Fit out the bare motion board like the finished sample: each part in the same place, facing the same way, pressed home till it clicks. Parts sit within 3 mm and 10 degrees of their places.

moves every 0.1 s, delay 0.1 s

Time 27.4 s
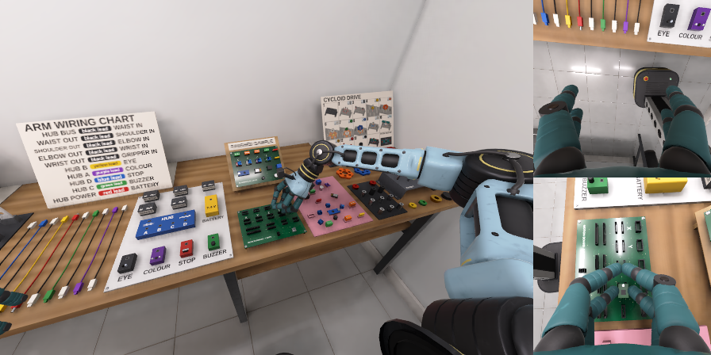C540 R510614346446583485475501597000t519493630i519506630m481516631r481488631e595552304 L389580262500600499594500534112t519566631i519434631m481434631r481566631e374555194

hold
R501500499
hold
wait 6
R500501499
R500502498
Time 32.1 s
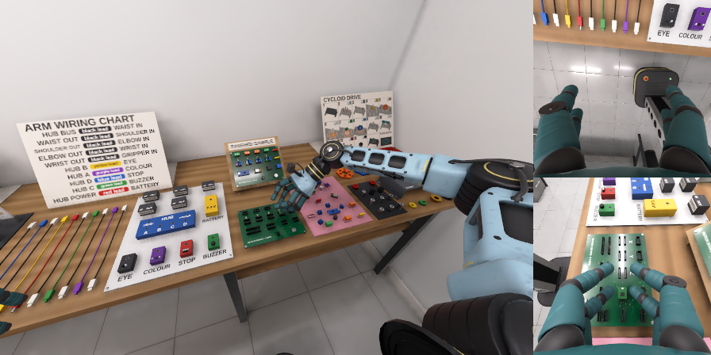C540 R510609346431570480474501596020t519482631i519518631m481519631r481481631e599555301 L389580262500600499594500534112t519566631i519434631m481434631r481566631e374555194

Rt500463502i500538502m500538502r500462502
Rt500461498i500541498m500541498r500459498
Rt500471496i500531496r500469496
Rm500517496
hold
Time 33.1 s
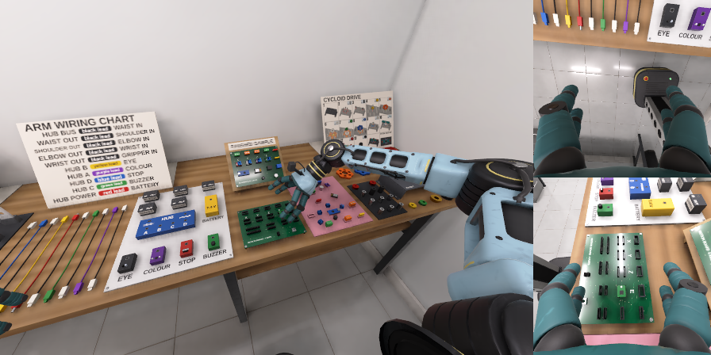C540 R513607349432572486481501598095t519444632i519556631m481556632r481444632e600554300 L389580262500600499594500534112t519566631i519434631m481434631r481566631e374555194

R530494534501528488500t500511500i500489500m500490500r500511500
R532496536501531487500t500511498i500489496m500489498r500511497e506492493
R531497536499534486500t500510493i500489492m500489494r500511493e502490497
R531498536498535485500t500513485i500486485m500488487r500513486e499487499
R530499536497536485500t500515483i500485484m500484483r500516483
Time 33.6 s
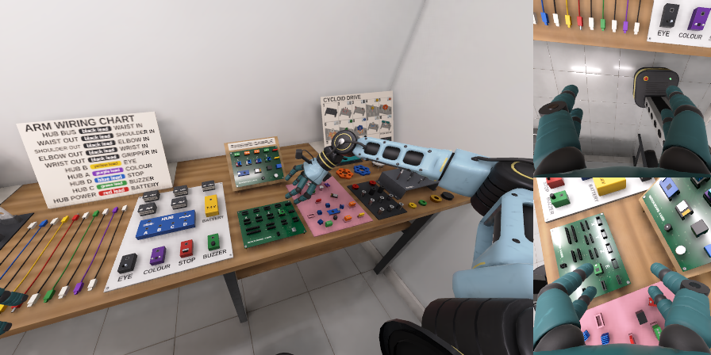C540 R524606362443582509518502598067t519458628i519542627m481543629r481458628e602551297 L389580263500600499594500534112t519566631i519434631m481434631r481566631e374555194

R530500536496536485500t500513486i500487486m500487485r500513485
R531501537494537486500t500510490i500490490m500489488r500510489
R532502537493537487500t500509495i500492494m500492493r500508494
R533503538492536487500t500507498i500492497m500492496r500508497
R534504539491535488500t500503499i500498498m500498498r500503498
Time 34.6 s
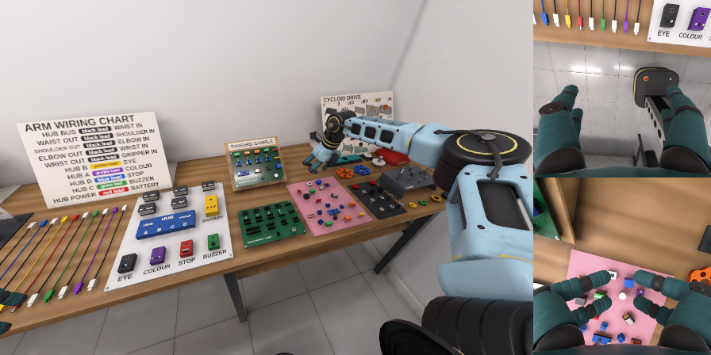C540 R551610391488597520589501546021t519482608i519519608m481519608r481481608e585546310 L389580262500600499594500534112t519566631i519434631m481434631r481566631e374555194

R503511502r500499501
R501505500t500499501i500501501r500499501
hold
hold
hold
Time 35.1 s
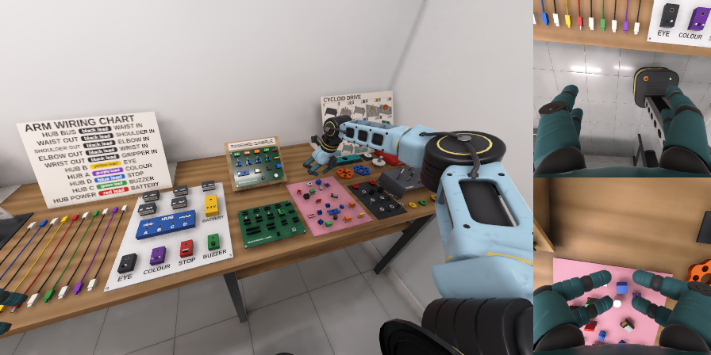C540 R552614393491598519591500541022t519481609i519519609m481519609r481481609e583547311 L389580262500600499594500534112t519566631i519434631m481434631r481566631e374555194

R500507498
R500515498
R500519498
R500519499
R500515499e496503502
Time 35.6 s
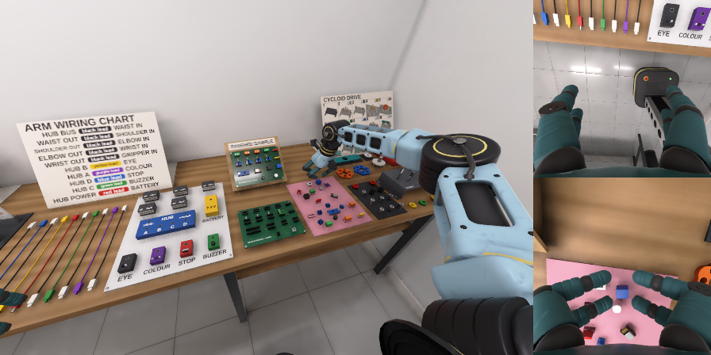C540 R552619392491598519591500541022t519481609i519519609m481519609r481481609e583549312 L389580262500600499594500534112t519566631i519434631m481434631r481566631e374555194

R500511499
hold
hold
hold
R501500499
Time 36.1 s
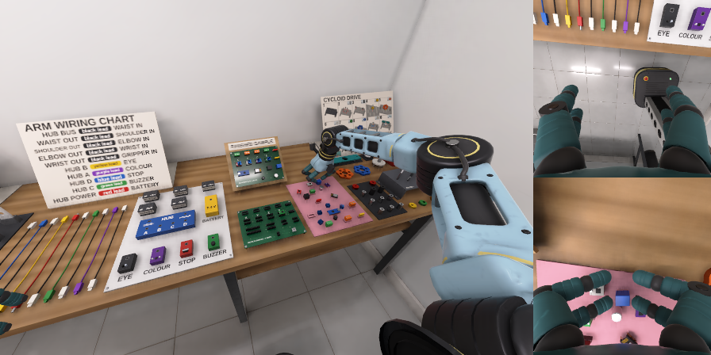C540 R552623392491598519591500541022t519481609i519519609m481519609r481481609e582550312 L389580262500600499594500534112t519566631i519434631m481434631r481566631e374555194

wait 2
Rt500505500i500495500m500495500r500505500
hold
Rt500505500i500495500
Rt500505500i500495500m500495500r500505500
Rt500501500i500499500m500499500r500501500
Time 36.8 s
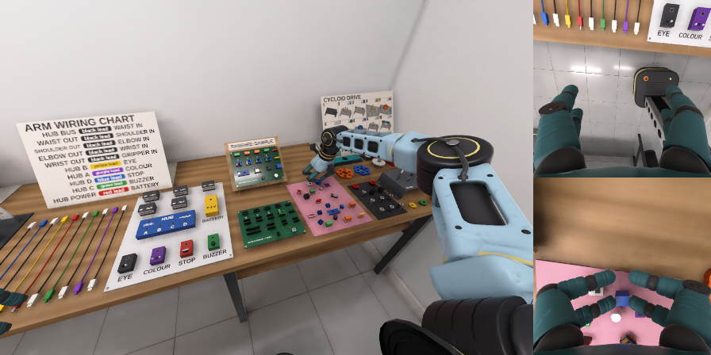C540 R552623392491598519591500541010t519487609i519513609m481514609r481486609e582550312 L389580262500600499594500534112t519566631i519434631m481434631r481566631e374555194

Rt500501498i500498498m500498498r500503498
Rt500501498i500498498m500497498r500503497
Rt500503498i500496497m500495497r500505497
Ri500497499m500496499
R500500499i500497499m500497499
Rm500496498r500504498
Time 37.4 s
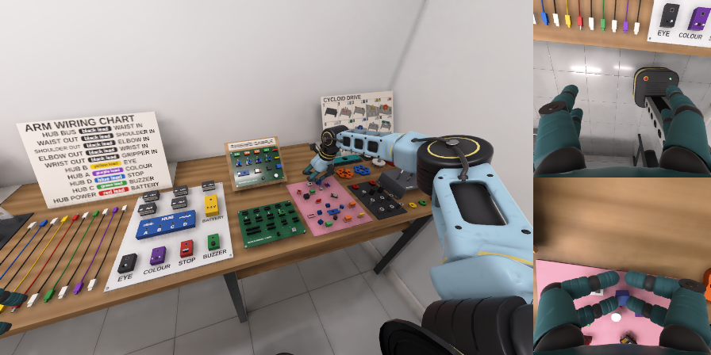C540 R552622392491598519591500541002t519490607i519509606m481513608r481488608e582550312 L389580262500600499594500534112t519566631i519434631m481434631r481566631e374555194

Rt500501500i500498499m500495498r500505498
Rt500501499i500498499m500495497r500505497
R500499499t500501499
hold
R500498499
R501497499
R501496499
R501488499
R500475499
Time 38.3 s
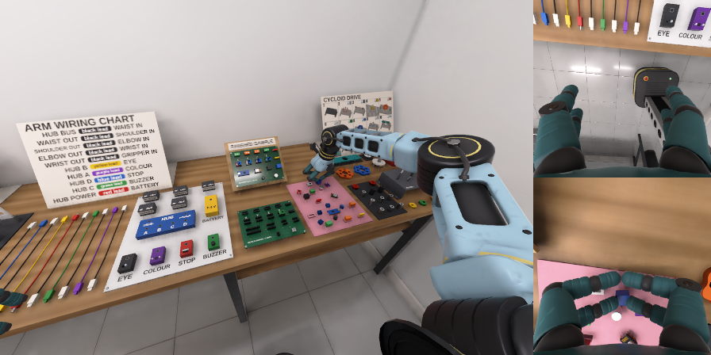C540 R552621392491598519591500541000t519491606i519507606m481513608r481488608e583549312 L389580262500600499594500534112t519566631i519434631m481434631r481566631e374555194

R494467490500501500500r500505497
R485465474500503500500e518488488
R475471457499504500500
R467479444500505500500
R462488436499506500500
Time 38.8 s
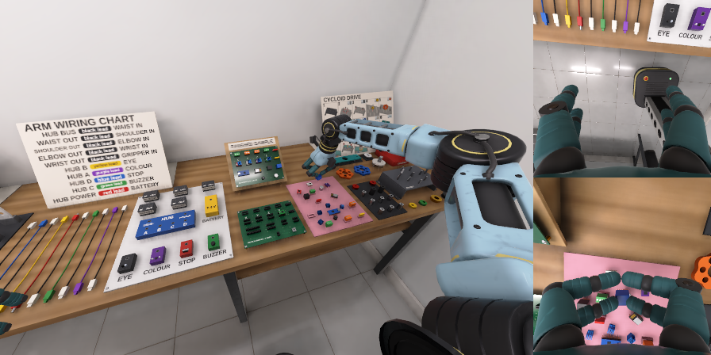C540 R547610384492598520593500538000t519491606i519507606m481513608r481488608e590544306 L389580262500600499594500534112t519566631i519434631m481434631r481566631e374555194

R459495432499506500500
R458499431499506500500
R458502430499506500500
R462507435499505501500e500494498
R468514445499504501500
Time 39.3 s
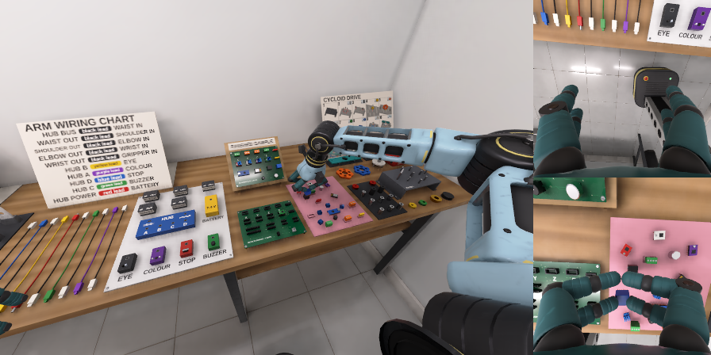C540 R528609356494598521596499529000t519491606i519507606m481513608r481488608e595543303 L389580262500600499594500534112t519566631i519434631m481434631r481566631e374555194

R477519460499503501500
R487523476e495508506
R495520488e498512505
R499513495
hold
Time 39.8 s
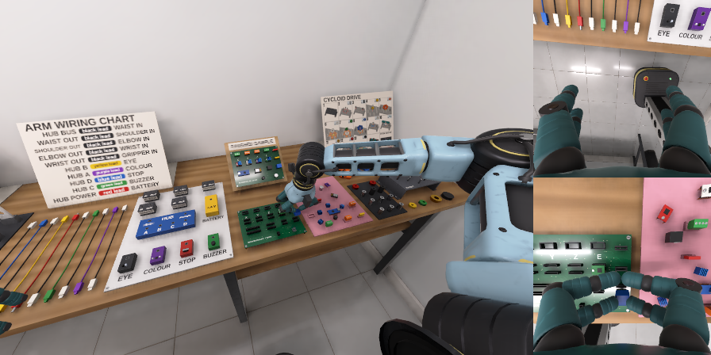C540 R522617346494598520596500527000t519491606i519507606m481513608r481488608e593545304 L389580263500600499594500534112t519566631i519434631m481434631r481566631e374555194

hold
hold
hold
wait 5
R500501499498500500500
R500502500497500499500m500494497r500506497
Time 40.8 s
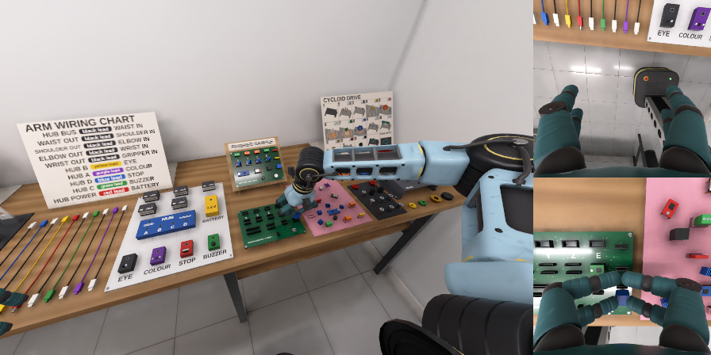C540 R522617346494598520596501527000t519491606i519507606m481513608r481488608e593545304 L389580263500600499594500534112t519566631i519434631m481434631r481566631e374555194

R500503500
R500504500
R500505499t500498503i500504504m500498501r500501501
R500506499
R501508500i500503503r500502501
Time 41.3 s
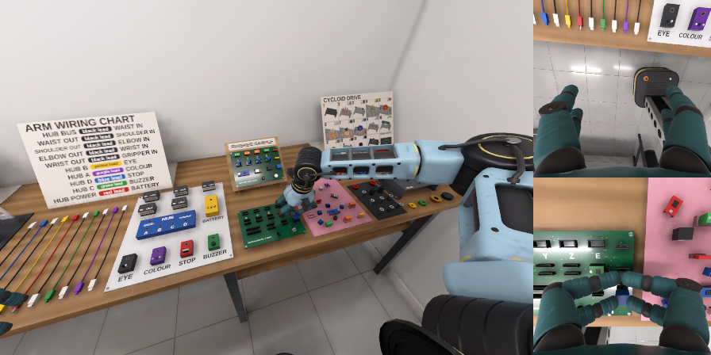C540 R522619346495598518596500527003t519490608i519509608m481512609r481487609e592546305 L389580263500600500594500534112t519566631i519434631m481434631r481566631e374555194

R501510500m500498500
R501511500
R501512500m500497500
R501511500m500497501r500503501
R501508500m500496501
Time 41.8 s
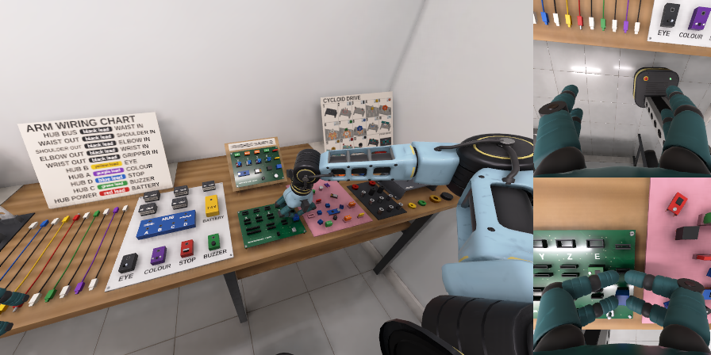C540 R522621347495598517596500527005t519489609i519511609m481513609r481488608e592546306 L389580263500600500594500534112t519566631i519434631m481434631r481566631e374555195

R501504500
R501501500m500495501r500503502
R501500500
hold
Rm500494499r500504500
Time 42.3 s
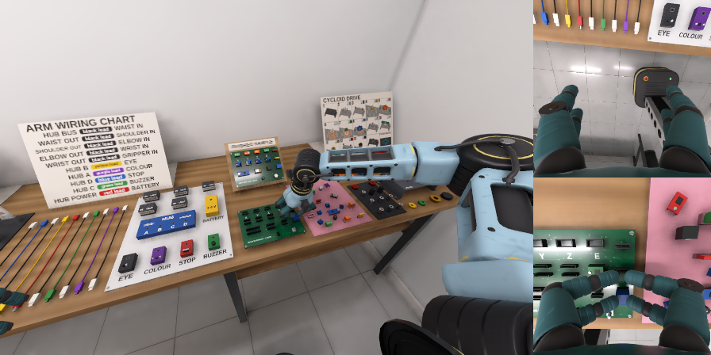C540 R522620346495598517596500527005t519489609i519511609m481513611r481488610e592546306 L389580263500600499594500534112t519566631i519434631m481434631r481566631e374555194

R501502500
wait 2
Rt500490500i500510500m500504498r500494499
Rm500506497r500492498
Rm500508497r500490498
Rm500508498r500493499
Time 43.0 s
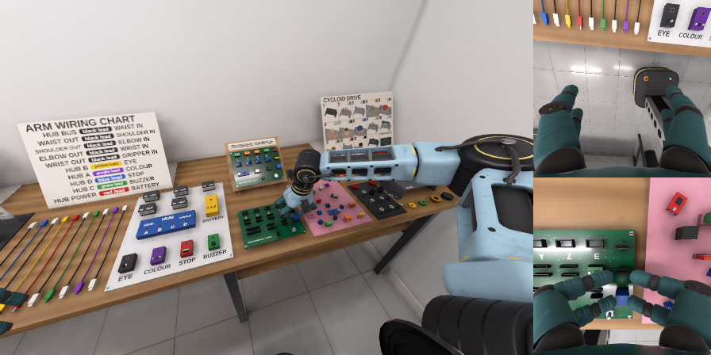C540 R522621346495598517596500527022t519480609i519519609m481517609r481482609e592546305 L389580263500600499594500534112t519566631i519434631m481434631r481566631e374555194

Rm500504500r500497500
hold
R501492499m500500501
R501480499
R509469500
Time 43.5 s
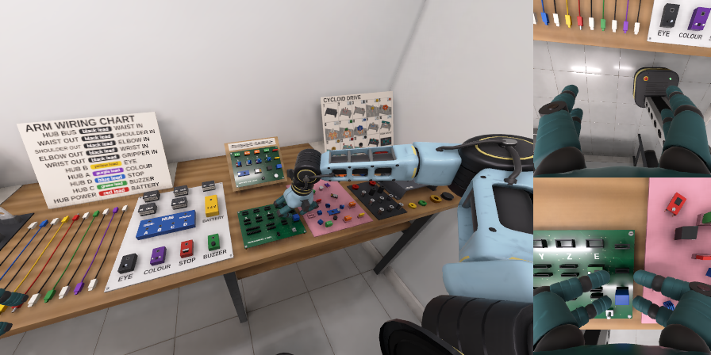C540 R522617346495598518596500527025t519479609i519520609m481521609r481479609e593546305 L389580262500600499594500534112t519566631i519434631m481434631r481566631e374555194

R524465501
R543469503501501500500
R559478504
R570488505
R575494505501500500500
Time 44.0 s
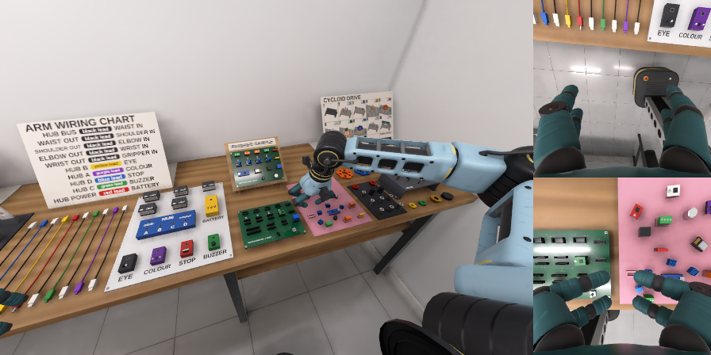C540 R541607348494598519596501526025t519479609i519520609m481520609r481479609e605549294 L389580263500600500594500534112t519566631i519434631m481434631r481566631e374555194

R577499505
R578502505
R577504505
R576506505e515527463
R563512504e510522472
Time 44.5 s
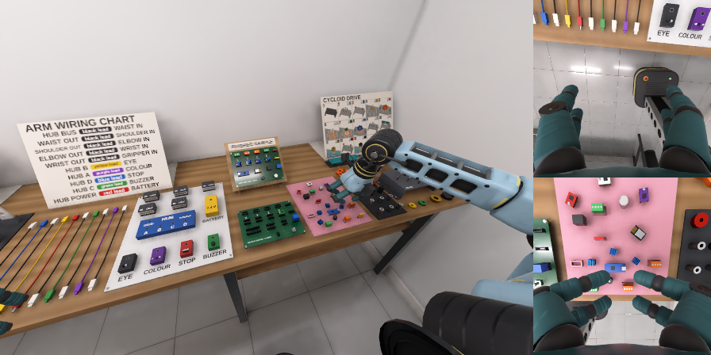C540 R568608350493598520596501527025t519479609i519520609m481520609r481479609e616560276 L389580263500600499594500534112t519566631i519434631m481434631r481566631e374555194

R542520502e506517481
R522522500
R509516499
R503508499
R501503499
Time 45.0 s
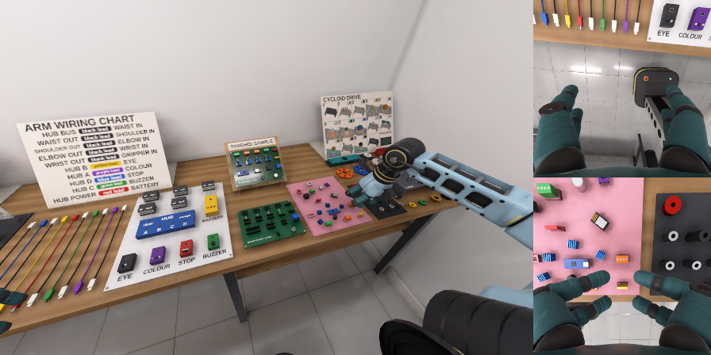C540 R579614350494598519596501527025t519479609i519520609m481520609r481479609e617565271 L389580263500600499594500534112t519566631i519434631m481434631r481566631e374555194

hold
hold
hold
R500507499501500500500
R500515498501499500500
R500520498
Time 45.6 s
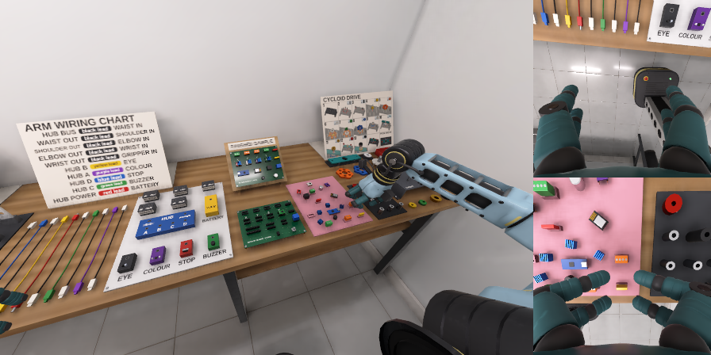C540 R579615350494598520596500527025t519479609i519520609m481520609r481479609e617565271 L389580263500600499594500534112t519566631i519434631m481434631r481566631e374555194

R500521499
R500517499
R500512499
R500507499
hold
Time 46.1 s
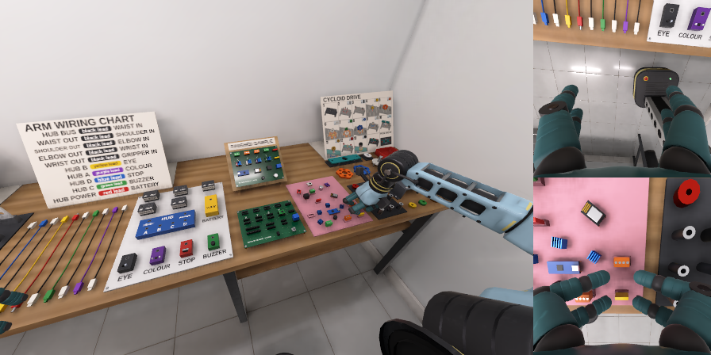C540 R579622350494598520596500527025t519479609i519520609m481520609r481479609e617565271 L389580263500600499594500534112t519566631i519434631m481434631r481566631e374555194

hold
R500500499
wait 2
Rt500505500i500495500m500495500r500505500
hold
Rt500505500i500495500r500505500
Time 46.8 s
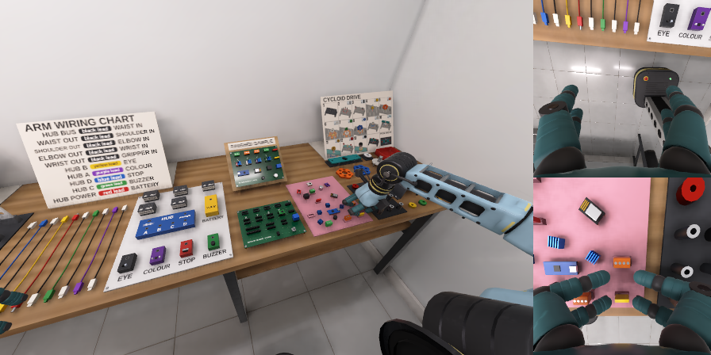C540 R579623350494598520596500527019t519483609i519518609m481518609r481482609e617565271 L389580263500600499594500534112t519566631i519434631m481434631r481566631e374555194

Rt500505500i500495500m500495500r500505500
Rt500505500i500495500m500495500r500505500
Rt500501500i500499500m500499500r500501500
Rt500500499i500498499m500498499r500502498
Rt500500498i500498498m500498498r500503497
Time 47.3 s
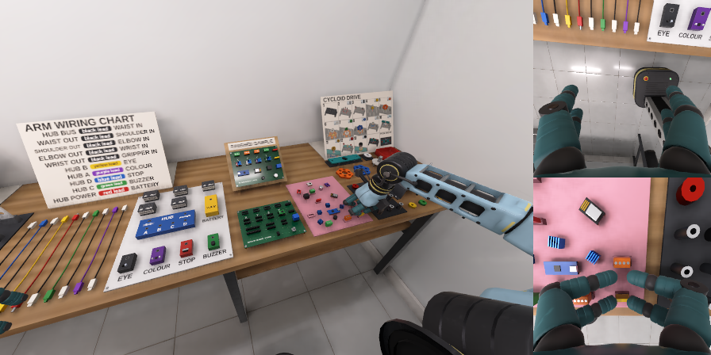C540 R579623350494598520596500527009t519487609i519513609m481513609r481486609e617565271 L389580263500600499594500534112t519566631i519434631m481434631r481566631e374555194

hold
R500499499t500503499i500497498m500497498r500504498
R500498499i500497499m500497499
Rm500496498r500504498
R500497499t500502500i500497499m500495498r500505498
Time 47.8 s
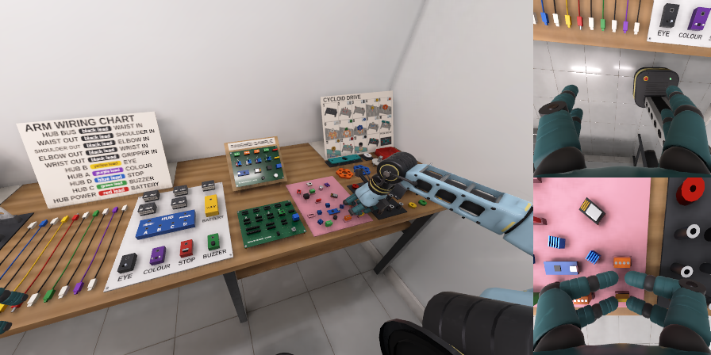C540 R579623350494598520596500527004t519489607i519510607m481513608r481488608e617565271 L389580263500600499594500534112t519566631i519434631m481434631r481566631e374555194

R500496499t500502499i500497498m500494497r500506497
R500490499
R500478499t500498502i500503503m500498501r500501501
R492468500
R478463501r500502501
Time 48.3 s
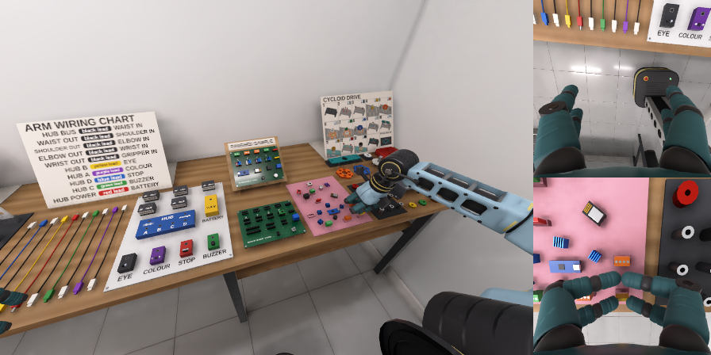C540 R579619350494598520596500527001t519490608i519508607m481512609r481488609e617564271 L389580263500600499594500534112t519566631i519434631m481434631r481566631e374555194

R460468502
R445477503m500498499
R434487503r500503499
R429493504
R426497503m500497498
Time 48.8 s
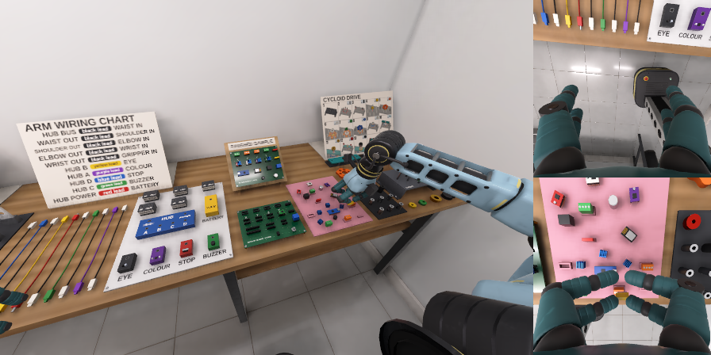C540 R558608352495598520596499527005t519489609i519511609m481512610r481488610e612556284 L389580263500600499594500534112t519566631i519434631m481434631r481566631e374555194

R425500503500501501500e464472547
R425502503r500504498e458472546
R425503503m500496498e453475544
R434508503m500496497r500504497e453481538
R448516502
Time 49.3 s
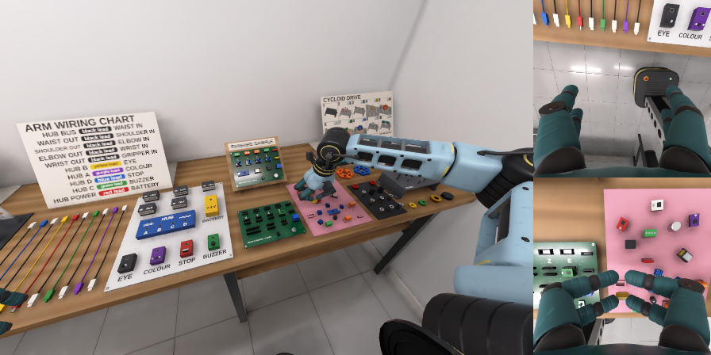C540 R531609354495598520597499526006t519489609i519511609m481512610r481488611e596545302 L389580263500600499594500534112t519566631i519434631m481434631r481566631e374555194

R466522501
R482524500r500505496
R493519500m500495497
R498512500
Rm500495496r500505496
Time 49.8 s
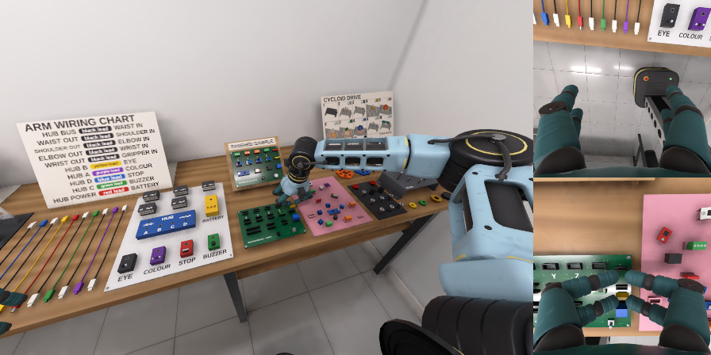C540 R520617354495598520596500526006t519489609i519511609m481512610r481488610e588546308 L389580262500600499594500534112t519566631i519434631m481434631r481566631e374555194

hold
R501500499r500506495
Rm500494496
hold
hold
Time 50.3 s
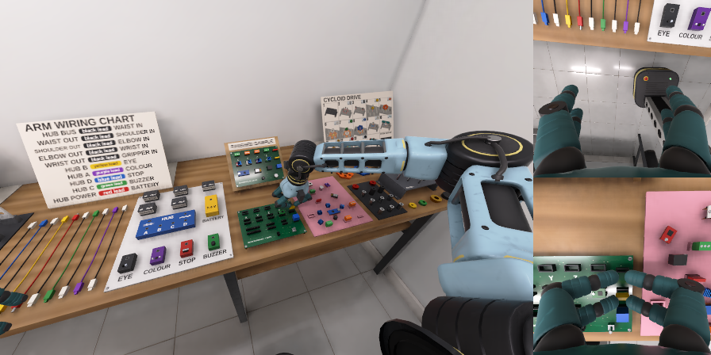C540 R520618354494598520596500526006t519489609i519511609m481513610r481488609e589546308 L389580262500600499594500534112t519566631i519434631m481434631r481566631e374555194

hold
Rm500493495
hold
Rr500507495
Rm500492495
hold
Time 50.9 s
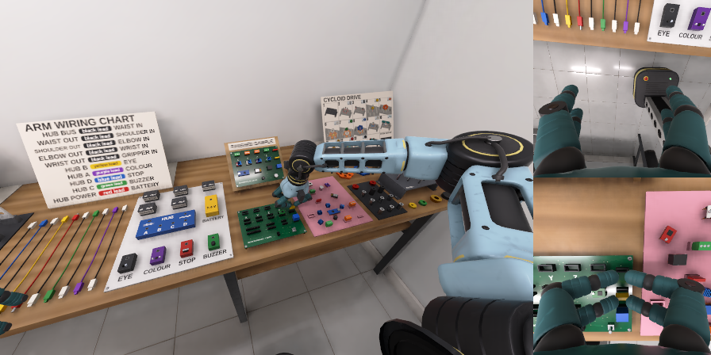C540 R520618354494598520596500526006t519489609i519511609m481512610r481488609e589546308 L389580262500600499594500534112t519566631i519434631m481434631r481566631e374555194

R501501499499500500500
R501502499498501499500m500492494
R501504499m500491494r500508495
R500505500
R500506500
R500508499r500508494
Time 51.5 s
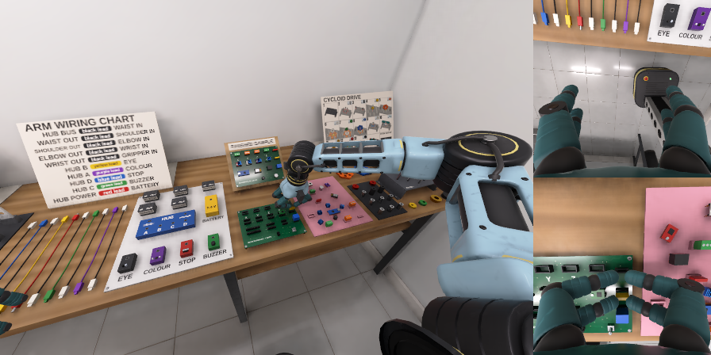C540 R520619355495598518597500525006t519489609i519511609m481512610r481488609e588546309 L389580263500600500594500534112t519566631i519434631m481434631r481566631e374555194

R501509499
R501511500m500490494r500509494
R501512500
R501511500
Rr500511494
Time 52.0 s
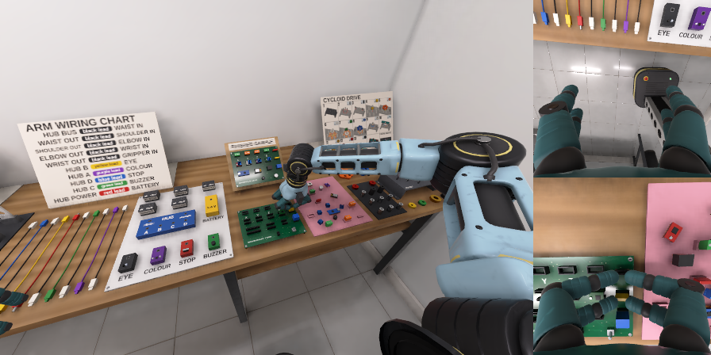C540 R520621355495598518597500525006t519489609i519511609m481512608r481487608e587547310 L389580263500600500594500534112t519566631i519434631m481434631r481566631e374555195

R501506500
R501502499
R501500499m500489495r500511495
R501499499
Rm500489495r500511495
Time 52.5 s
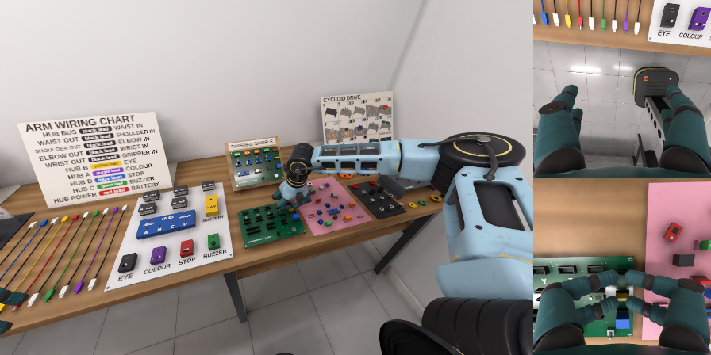C540 R520621355495598518597500525006t519489609i519511609m481512610r481488610e587547309 L389580263500600499594500534112t519566631i519434631m481434631r481566631e374555194

hold
Rm500488494r500512494
hold
Rm500488493r500512493
Rt500491500i500510500m500498494r500502494
Rm500500494r500500494
Rt500492500m500501494r500499494
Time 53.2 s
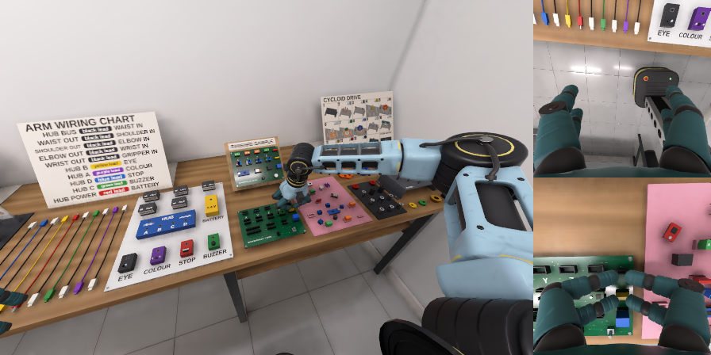C540 R520621355495598518597500525017t519483609i519517609m481512608r481487608e587547309 L389580263500600499594500534112t519566631i519434631m481434631r481566631e374555194

Rm500503496r500498496
Rm500504498r500497498
Rm500506502r500494502
R501493499m500506504r500494504
R501479499r500495504
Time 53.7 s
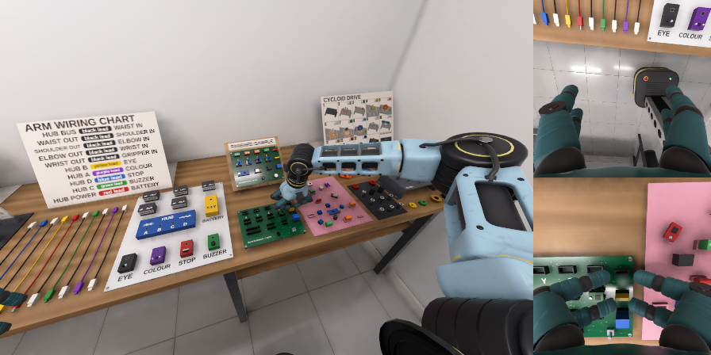C540 R520621354495598518597500525025t519480609i519521609m481517606r481484606e588547309 L389580262500600499594500534112t519566631i519434631m481434631r481566631e374555194

R506467506501499500500
R517462519501498501500
R531468534501497501500
R542481546501497501500e509500494
R542497546e504503498
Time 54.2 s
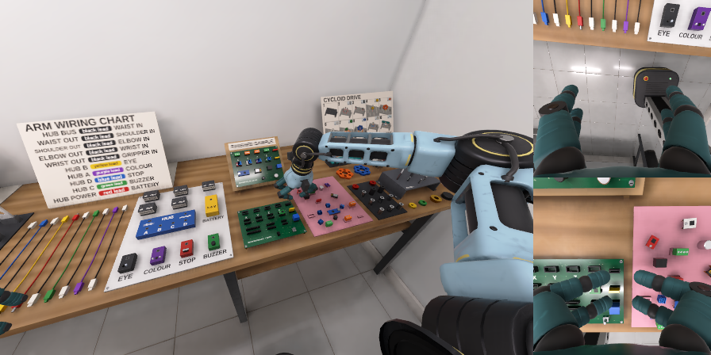C540 R528609363494598519596501528025t519479609i519521609m481520609r481480609e591545306 L389580263500600500594500534112t519566631i519434631m481434631r481566631e374555194

R532514534501498500500e501507501
R519521520e499507502
R509518508
R504510503
hold
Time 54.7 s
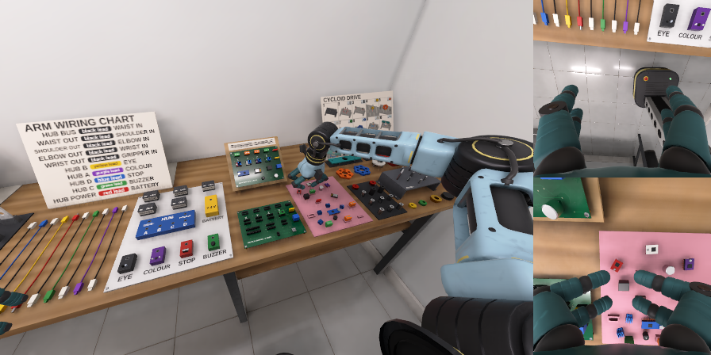C540 R536614372493598519595501530025t519479609i519521609m481520609r481480609e591547306 L389580262500600499594500534112t519566631i519434631m481434631r481566631e374555194

hold
hold
hold
R500507498
R500515498
R501520498
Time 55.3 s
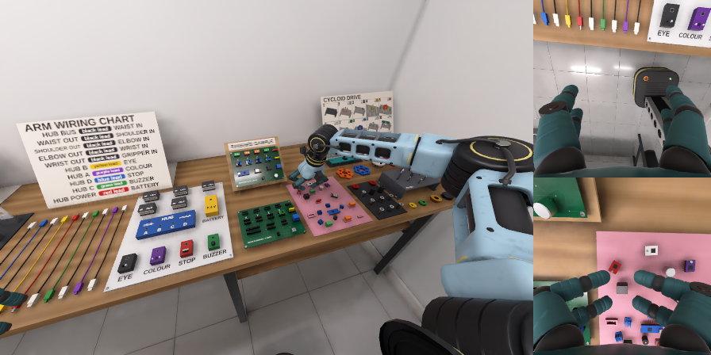C540 R536616372493598520595500530025t519479609i519521609m481520609r481480609e591548306 L389580262500600499594500534112t519566631i519434631m481434631r481566631e374555194

R501519499501500500500
R501515499
R500511499
R500506499
hold
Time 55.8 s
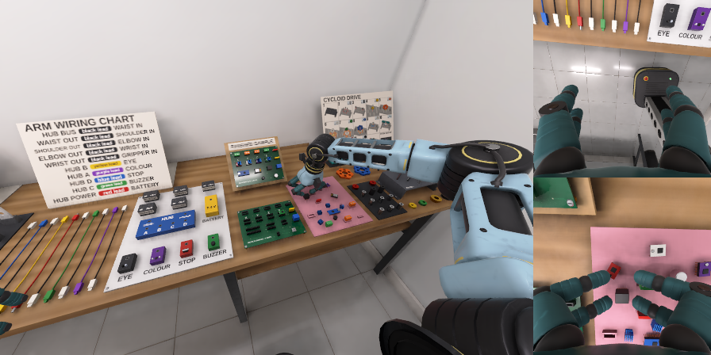C540 R536622372494598520595500530025t519479609i519521609m481520609r481480609e591550307 L389580262500600499594500534112t519566631i519434631m481434631r481566631e374555194

hold
hold
hold
Rt500505500i500495500m500495500r500505500
hold
Rt500505500i500495500r500505500
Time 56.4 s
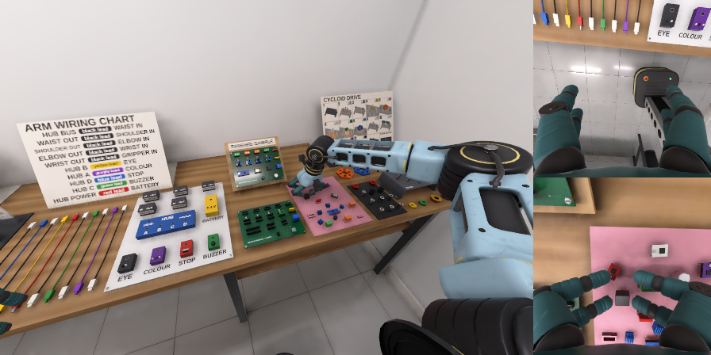C540 R536623372494598520595500530019t519483609i519518609m481517609r481483609e591550307 L389580262500600499594500534112t519566631i519434631m481434631r481566631e374555194

Rt500505500i500495500m500495500r500505500
Rt500505500i500495500m500495500r500505500
Rt500501500i500499500m500499500r500501500
Rt500501498i500498498m500498498r500503498
Ri500498497m500497497r500503497
Rt500503498i500496497m500495497r500505497
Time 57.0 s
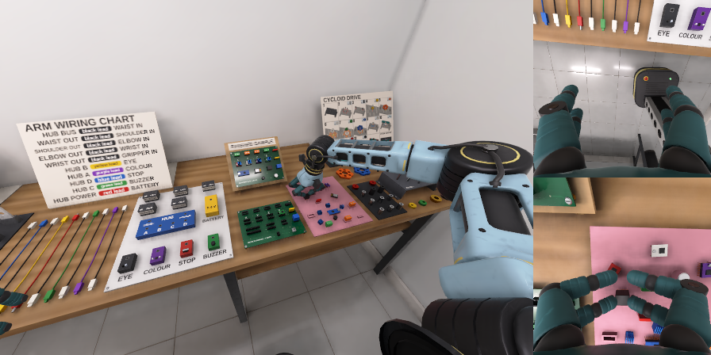C540 R536622372494598520595500530009t519487608i519513608m481514608r481487609e591550307 L389580262500600499594500534112t519566631i519434631m481434631r481566631e374555194

Ri500497499
R501499499i500497500
R501498499i500498500m500495498r500505498
R501497499t500502499i500497499m500494497r500506497
R500496500
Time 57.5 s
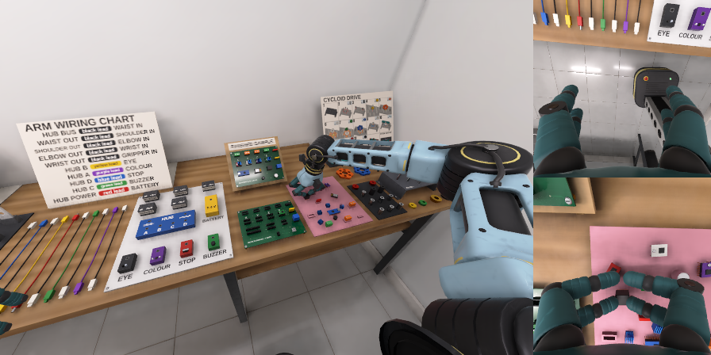C540 R536622372494598520595500530001t519491607i519508606m481513608r481488608e591550307 L389580262500600499594500534112t519566631i519434631m481434631r481566631e374555194

R500489500
R500478499t500498503i500503503m500498501r500501501
R495469492
R486465480500501500500r500502501
R475470466m500498500r500502500
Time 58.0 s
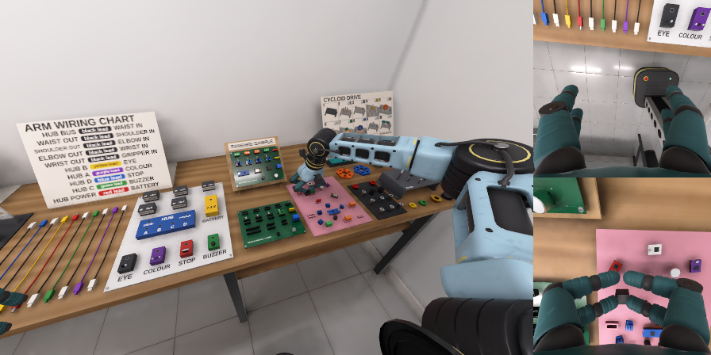C540 R534614370493598521596500530004t519490609i519510608m481512610r481488610e592548305 L389580262500600499594500534112t519566631i519434631m481434631r481566631e374555194

R465479454499502500500e497486499
R458489447m500497499r500503498
R455497442499502500500
R459506446
R466514455m500497498
